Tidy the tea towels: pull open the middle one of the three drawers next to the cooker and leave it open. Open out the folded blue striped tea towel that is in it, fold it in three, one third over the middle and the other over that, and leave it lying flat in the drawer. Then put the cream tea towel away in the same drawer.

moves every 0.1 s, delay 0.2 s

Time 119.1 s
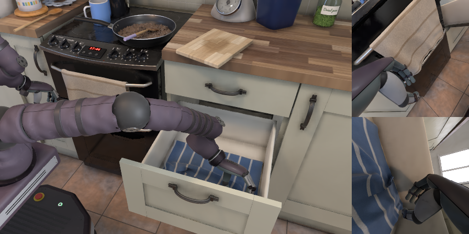C540 R557713393509580440599488499022t515523640i521560641m504560640r487561636l472564621e473608384 L364686488501600500435501424025t515478640i521439641m504438641r487438636l473435620e310548464

R497508485495497509500
hold
hold
hold
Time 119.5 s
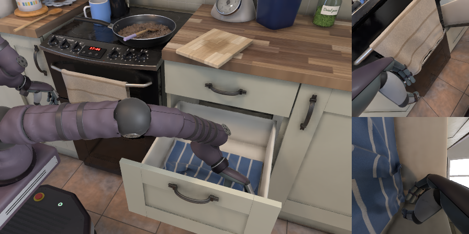C540 R555717388502575434600500503022t515523640i521560641m504560640r487561636l472564621e474610383 L364686488501600500435501424025t515478640i521439641m504438641r487438636l473435620e310548464

hold
hold
R500507497500500495500
R501514494500500491500e501512500
R501519492500500490500
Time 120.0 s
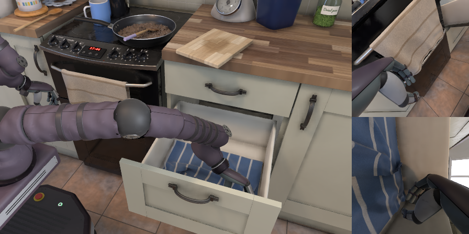C540 R555717387501575434600501503022t515523640i521560641m504560640r487561636l472564621e474611383 L364686488501600500435501424025t515478640i521439641m504438641r487438636l473435620e310548464

R501519492500500491500
R500516494
R499514496
hold
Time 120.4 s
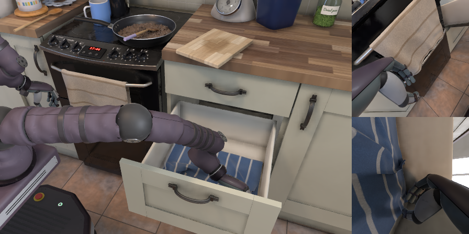C540 R556723385509575434600491503022t515523640i521560641m504560640r487561636l472564621e474614383 L364686488501600500435501424025t515478640i521439641m504438641r487438636l473435620e310548464

R499504498
hold
hold
Rt501505500i500496500m500495500r500494500l500494500
hold
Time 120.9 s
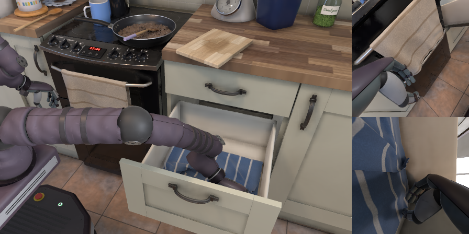C540 R556725384510575434599489503022t514524640i521560640m504560640r487561636l472564621e474617384 L364686488501600500435501424025t515478640i521439641m504438641r487438636l473435620e310548464

Rt501505500i500495500m500495500r500494499l500494500
Rt500505500i500495500m500495500r500494499l500494500
Ri500495500m500495500r500494500l500494500
R498501500t500505500i500494500m500495500r500495500l500494500
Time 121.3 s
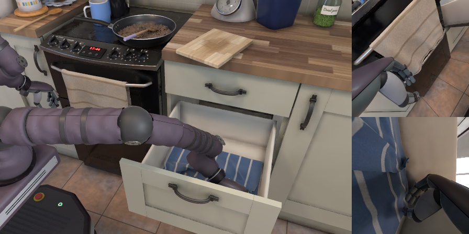C540 R557725384510575434599489503011t515530640i521557641m504554640r487553636l472555621e474617384 L364686488501600500435501424025t515478640i521439641m504438641r487438636l473435620e310548464

Rt500505500i500494499m500495500r500495500l500494500
R498501500t500505500i501493499m500495500r500495500l500494500
Rt500505500i501493499m500495500r500495500
Rt500505500m500495500r500496500
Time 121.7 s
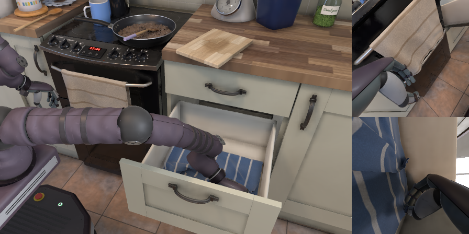C540 R557725384510575434599489503000t515536640i521552641m504547641r487546636l472547621e474617384 L364686488501600500435501424025t515478640i521439641m504438641r487438636l473435620e310548464

R497501500t500505500i500493500l500499500
hold
Rt500502499i499494499
Rt501515494i498490495m501494497
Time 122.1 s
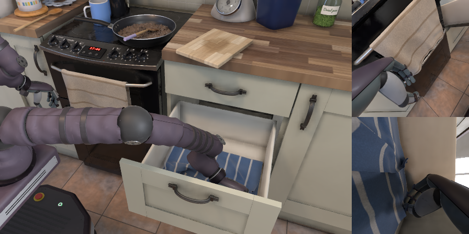C540 R557725384511574434599489503000t515538641i522549642m504544642r487542636l472545621e474617384 L364686488501600500435501424025t515478640i521439641m504438641r487438636l473435620e310548464

Rt503528488i497484491m501491495
R499498500500500500500t504536483i497480489m501489494
R500493501
R500487503501500500500t504532484
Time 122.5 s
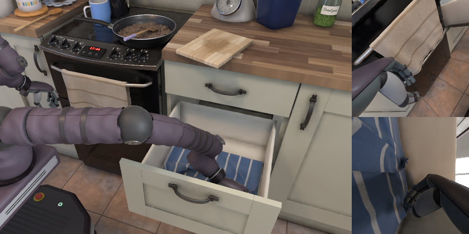C540 R557725384510575434599489503000t515542639i521548642m505543641r487542636l472545621e474617384 L364686488501600500435501424025t515478640i521439641m504438641r487438636l473435620e310548464

R500478507504499500500
R500470510508498500500
R501467511511497500500
R502468512512497500500
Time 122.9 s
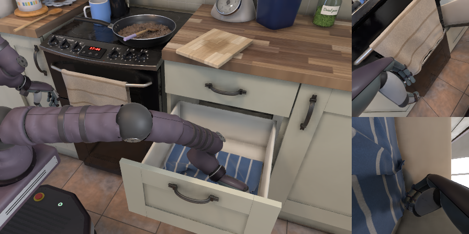C540 R557720386511577437599489504000t515544639i523548642m505543641r487542636l472545621e474612383 L364686488501600500435501424025t515478640i521439641m504438641r487438636l473435620e310548464

R502475510509498500500t500495501i498498499m499503500r500504500l500504500
R501484507506499500500
Rm499502499
Rt500502499i499495498m500500499
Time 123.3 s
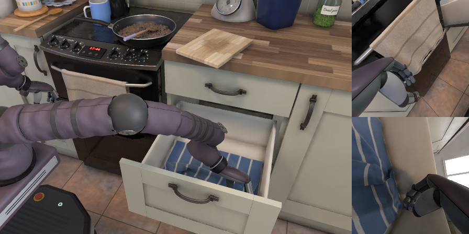C540 R558712390513583445599488505000t515539640i522549642m504545641r487545636l472548621e472604379 L364686488501600500435501424025t515478640i521439641m504438641r487438636l473435620e310548464

Rt501510496i499492496m500498498
Rt502516494i498489495m500496498
Rt502520492i498487493m500495497
Rt503520492i498486493
R499499499t503517493i498487494
Rt503515494i498488494m501496498
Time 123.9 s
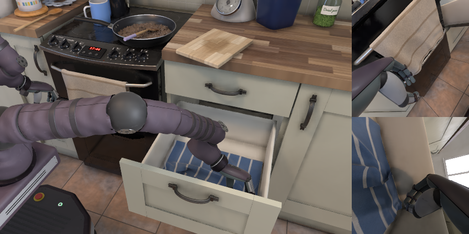C540 R558712390512583446599489505000t514542639i521548641m503545640r487546636l472549621e472603379 L364686488501600500435501424025t515478640i521439641m504438641r487438636l473435620e310548464

hold
Rt503516494
Rt503517493i498487494
Rt503516494
Rt503515494i498488494
Rt502514495i498488495
hold
Rt502513495i498489495m500496498
Rt501507497i498492496m500498499
hold
Rt502510497i498491496m501497499
Rt503519493i497487494m501495498
Rt503518493
Rt502509497i499491496m500497498
Rt502508497
Ri499491496
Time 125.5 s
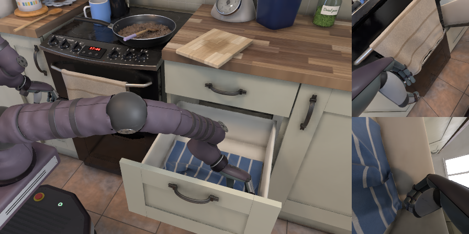C540 R558712390512583446599489505000t514541639i522548642m504545640r487546636l472549621e472603379 L364686488501600500435501424025t515478640i521439641m504438641r487438636l473435620e310548464

Rt501507497i498492496m500498499
Rt501509497i498491496m500497499
Rt502514495i498488495m500496498
Rt502515494i498488494
Rt502509497i498491496m500497499
Rt502508497i498492496m501498499
R499499500502501500500t502506498i499493497m501499499r500501500l500501500
R498500499505505500500t501496500i500501498m500506500r500507500l500507500
R497501499509510500500t501484501i500512500m500515500r501509499l500513500
R496502498512514500500t500480501i500512500m500513500r501513500l500515500
R496503499515517500500i500511500m500511500r500511500e500507488
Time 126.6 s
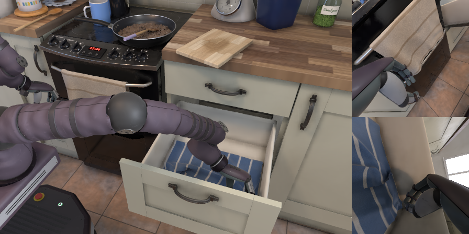C540 R558712390512584448599489503000t515541639i522549642m504546640r487549636l472551621e472603379 L364686488501600500435501424025t515478640i521439641m504438641r487438636l473435620e310548464

R495504498516519500500t500493500m500506500r500508501
R495506498517519500500
R496510497517519499500r500501500
R497515496516518499500
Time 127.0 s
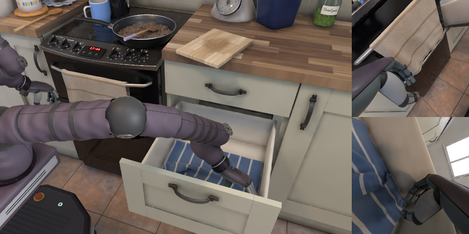C540 R556714390503592461598490483027t515521640i521563641m504563640r488564636l472566621e472605375 L364686488501600500435501424025t515478640i521439641m504438641r487438636l473435620e310548464

R497519496514516500500
R498520495511513500500
R498518496508509500500
R499515497505506500500
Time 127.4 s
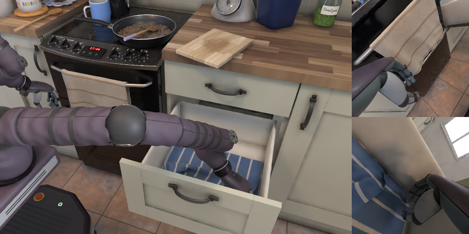C540 R555719390497597475593493465028t515520640i521563641m504564640r488564636l472566621e472608372 L364686488501600500435501424025t515478640i521439641m504438641r487438636l473435620e310548464

R500512498
R500510498
hold
hold
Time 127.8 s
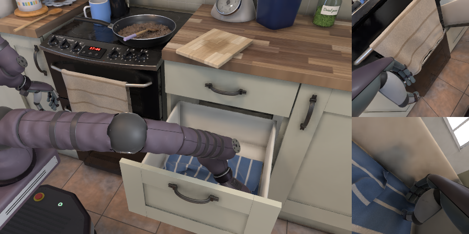C540 R554725389495598482590497457028t515520640i521563641m504564640r488564636l472566621e473613371 L364686488501600500435501424025t515478640i521439641m504438641r487438636l473435620e310548464

hold
Rt500505500i500495500m500495500r500495500l500494500
Ri500494500
Rt501505500i500494500m500495500r500495500l500494500
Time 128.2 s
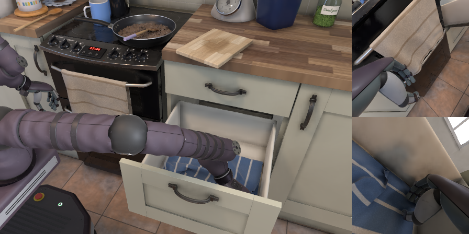C540 R554725389495598483590497456027t514520640i521562641m504562640r488563636l472565621e473614371 L364686488501600500435501424025t515478640i521439641m504438641r487438636l473435620e310548464

R499502499t501505500i500494500m500495500r500495500l500494500
Rt501505500i500494500m500495500r500495500l500494500
Rt501505500i500494500m500495500r500495500l500494500
R498502500t501505500i500494500m500495500r500495500l500494500
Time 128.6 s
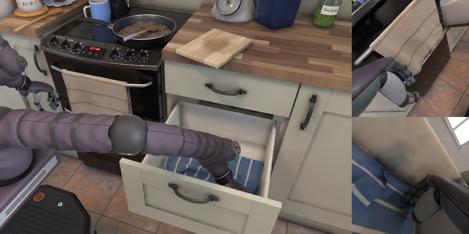C540 R555725389495598483590497456016t514525640i521555641m504556641r488556636l472557621e473614371 L364686488501600500435501424025t515478640i521439641m504438641r487438636l473435620e310548464

Rt500505500i500493500m500495500r500495500l500494500
Rt500505500i499493499m500495500r500495500l500494499
Rt500506500i499493499m500495500r500495500l500495499
Rt500506500i500495500m500495500r500495500
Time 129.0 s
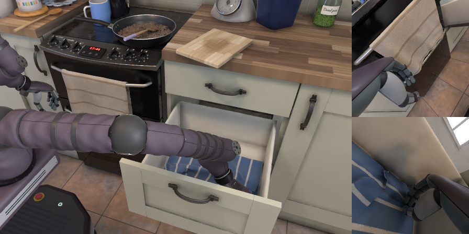C540 R555725389496598482590496456001t515532640i521547641m504549641r488549636l472548621e473614371 L364686488501600500435501424025t515478640i521439641m504438641r487438636l473435620e310548464

Rt500506500i500496500m500495500r500495500
Rt500508499m500496500
Rt501508499
Rt502513496i499492496m500497498
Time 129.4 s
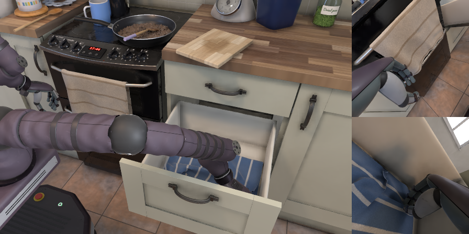C540 R555725389496598482590496456000t514536641i521544642m504543641r488543636l472545620e473614372 L364686488501600500435501424025t515478640i521439641m504438641r487438636l473435620e310548464

R499499500500500500500t503525490i497486493m501492496
R499494501t505535483i496481489m501489494
R499487501500499500500t506532484
R500477504499497499500i497480489
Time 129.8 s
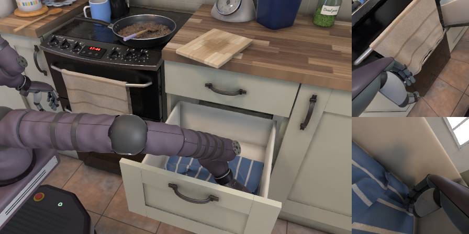C540 R555725389496598483590496456000t513540639i520544641m504543641r488542636l472545620e473614372 L364686488501600500435501424025t515478640i521439641m504438641r487438636l473435620e310548464

R503469508498493498500
R504467511497490497500
R506467510497488496500
R504474508498490497500
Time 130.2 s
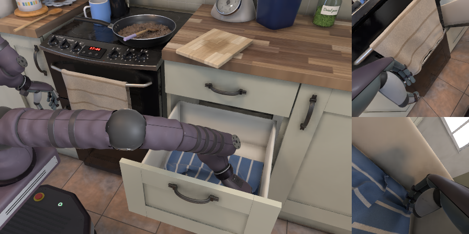C540 R556718391498598481592494461000t513543638i522543641m504543642r488542636l472545620e472608371 L364686488501600500435501424025t515478640i521439641m504438641r487438636l473435620e310548464

Rt502496501i499502499m500502499r500504500l500504500
hold
hold
Rt502512496i498491496m500497498
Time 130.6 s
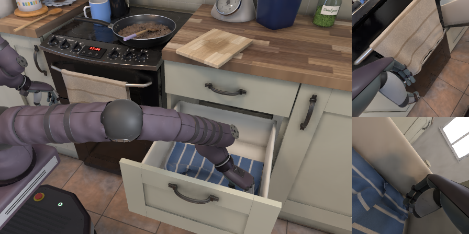C540 R557712393502598479595491469000t514541639i522546642m504545641r488545636l472547620e471603371 L364686488501600500435501424025t515478640i521439641m504438641r487438636l473435620e310548464

R500498500t503520492i497487494m500494497
Rt503518493i498488494m500495497
Rt503512495i499490495m501496497
Rt503510497i499491496m501496498
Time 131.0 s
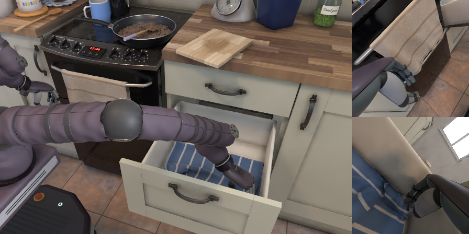C540 R557711393503598479595491470000t513543638i521547641m503545641r488546636l472549620e471602371 L364686488501600500435501424025t515478640i521439641m504438641r487438636l473435620e310548464

Rt503511496i498491496
Rt503512495i497490495m500495497
Rt502507498i498493497m500497498
Rt503509497i498491496m500496498
Rt503511496
Rt503508497i498492496
Rt503506498i499493497m501497499
Rt503507497i499492496m501497498
hold
Rt503510496i498491495m500496497
Rt503518493i497487494m500494497
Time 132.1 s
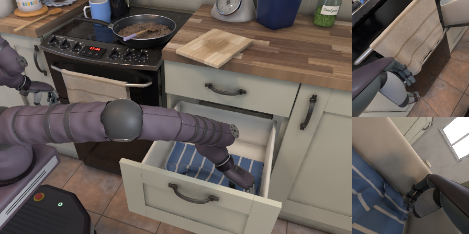C540 R557711393503598479595491470000t513544638i522547641m503546641r488546636l472549620e471602371 L364686488501600500435501424025t515478640i521439641m504438641r487438636l473435620e310548464

Rt504521491i497485493m501493496
Rt504518493i498487494m501494497
Rt503510496i498490495m501495497
Rt502507497i498492496m500496498
hold
Rt503512495i498489495m501495497
Rt503514494i497488494m501494497
hold
Rt503515494i497487494
Rt504516493
Rt504515494
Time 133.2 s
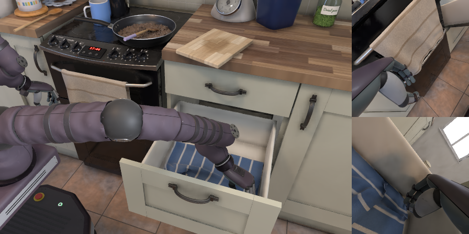C540 R557711393503598479595491470000t514545637i522547641m504546641r488546636l472549620e471602371 L364686488501600500435501424025t515478640i521439641m504438641r487438636l473435620e310548464

Rt503513495i498488494
hold
Rt503512495i498489494
hold
Rt503513495i498488494
Rt504515494i497487494
Rt503514495i497488495
Rt503513495
Rt503510496i499489495m501495497
Rt503505498i499492496m500496498
Rm500496498
Rt503508497i498491496
Rt503511496i498489495m501495497
hold
Rt503509496i498490495
hold
Rt503510496
Rt504516493i497487493m501493496
Rt504517493i497486493
Rt504518493
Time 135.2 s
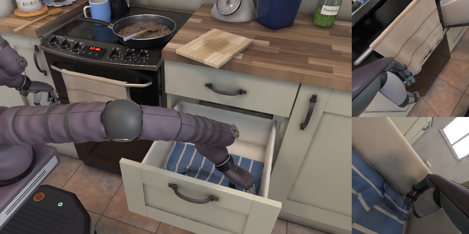C540 R557711393503598479595491470000t514545637i521547641m504546641r488546636l472549620e471602371 L364686488501600500435501424025t515478640i521439641m504438641r487438636l473435620e310548464

Rt504518492i498485492
Rt503514495i498487494m500493497
Rt503509496i497490495m500494497
Rt502506498i497492497m500495498
Rt502505498i498492496m501496498
Rt503509497i498490495m501495497
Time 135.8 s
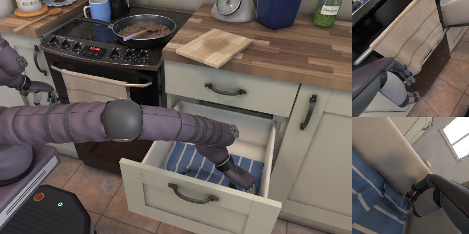C540 R557711393503598479595491470000t514545637i522547641m504546641r488546636l472549620e471602371 L364686488501600500435501424025t515478640i521439641m504438641r487438636l473435620e310548464

Rt503507497i498491495
Rt503510496i498490495m500495497
Rt503512495i498488494m500494497
R498499500501501500500t503511495i498489494m500495497r500501500l500501501
R494501500503505499500t502497500i499500498m500505499r499509501l500509501
R492504500505508499500t501479502i500513500m500515500r500519500l500514501
R493508500507511499500t502471503i499522501m500522502r501515499l501516500
R496512499508513500500t501474502i499517500m501517500r501510499
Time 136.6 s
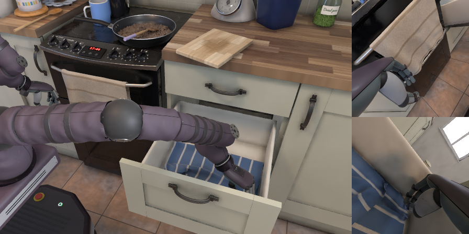C540 R557712393502598481594491467000t514545636i522549641m503549640r487552637l472555621e471602371 L364686488501600500435501424025t515478640i521439641m504438641r487438636l473435620e310548464

R497516498509516500500i499509499r500508500l500508499
R497519498510517500500m500502499l500506499
R498519498510516499500
R498517498509514499500l500502500
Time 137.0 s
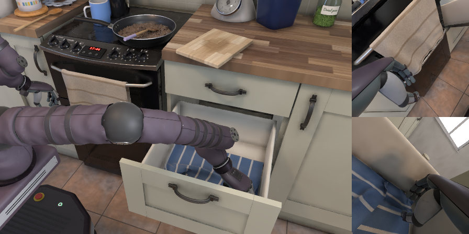C540 R555715393501599488589494456038t515516639i521568640m504569640r488567636l473569621e471605371 L364686488501600500435501424025t515478640i521439641m504438641r487438636l473435620e310548464

R500515497507510499500
R500513498504507500500
R500512498
R500510499
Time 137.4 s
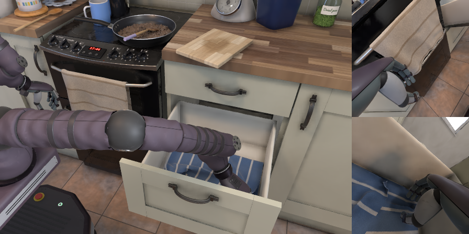C540 R555722393500600498581499441040t515514639i521569640m504569640r488571636l473573620e472611370 L364686488501600500435501424025t515478640i521439641m504438641r487438636l473435620e310548464

R499510499
R500508499e501511499
hold
R499503499
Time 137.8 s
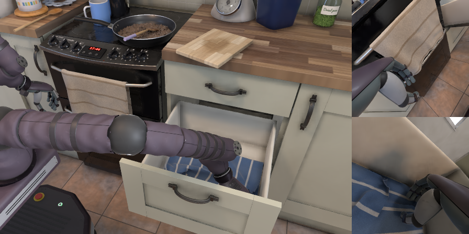C540 R555726393500600499579500439040t515514639i521569640m504569640r488571636l473573620e473614371 L364686488501600500435501424025t515478640i521439641m504438641r487438636l473435620e310548464

hold
Rt501501501
hold
hold
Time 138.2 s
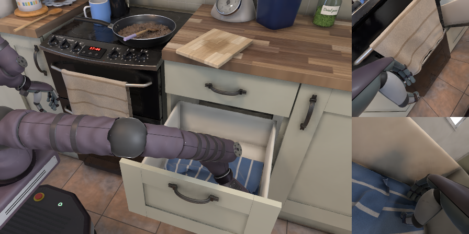C540 R555726393500600499579500439040t514514639i521569640m504569640r488571636l473573620e473615370 L364686488501600500435501424025t515478640i521439641m504438641r487438636l473435620e310548464

Rt501505500i500496500m500495500r500495500l500495500
R498502499500500499500
Ri500496500m500495500r500495500l500495500
R499501499t501505500i500496500m500495500r500495500l500495500
Ri500496500m500495500r500495500l500495500
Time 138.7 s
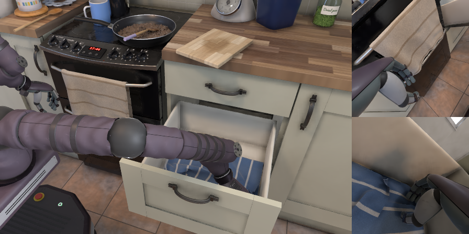C540 R555726393500600500579500439034t514515639i521565640m504564640r488565636l473568621e472615370 L364686488501600500435501424025t515478640i521439641m504438641r487438636l473435620e310548464

R499501499t501500500i500496500m500495500r500495500l500495500
Ri500496500m500495500r500495500l500495500
Ri500496500m500495500r500495500l500495500
Ri500496500m500495500r500495500l500495500
